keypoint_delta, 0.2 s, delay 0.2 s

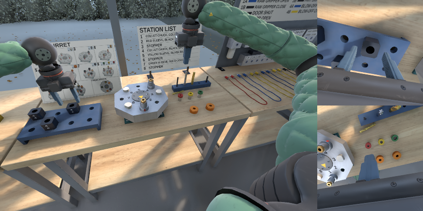R 129 241 597, 0 100 0, 98 0 20, 0. L -388 355 439, 0 100 0, 96 0 26, 58. Base. Camera 457, 0 66 76, 100 0 0

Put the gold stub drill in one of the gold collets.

R498502502483499497519500497 L500500500 B500500500
